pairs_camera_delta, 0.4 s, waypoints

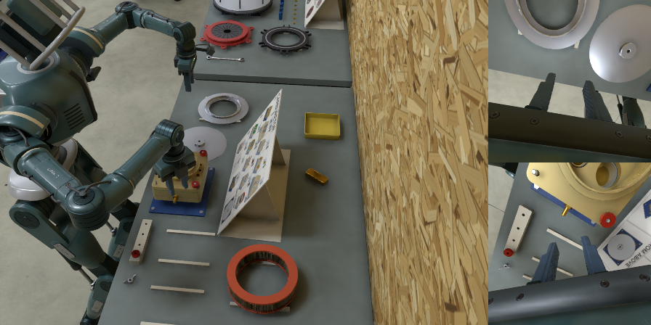R -193 73 1460, 2 73 68, 79 -43 44, 35. L -199 -287 1824, 1 73 69, -11 68 -72, 43. Base. Camera 2019, -1 -73 -68

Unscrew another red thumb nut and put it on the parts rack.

R: position x=+26 y=-25 z=+19 rotation rx=+0.3 ry=+17.6 rz=+16.8 | L: position x=+0 y=+0 z=+0 | base forward=+0 left=+0 turn_left=+0.0
